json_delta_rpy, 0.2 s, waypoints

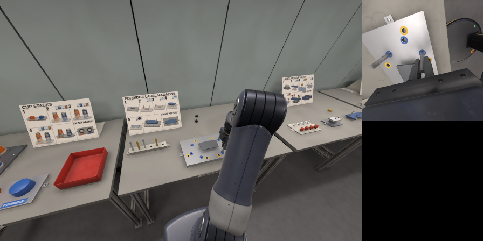R 429 -252 948, 0 0 -100, -100 1 0, 11. Base. Head -14 39. Camera 24 131 1553, 75 -19 -63, -25 -97 0

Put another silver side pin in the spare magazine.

{"arm": {"position": {"x": -0.4, "y": 0.1, "z": -5.5}, "grip": 0.00}, "base": {"forward": 0.1, "left": -0.3, "turn_left": 0.0}}
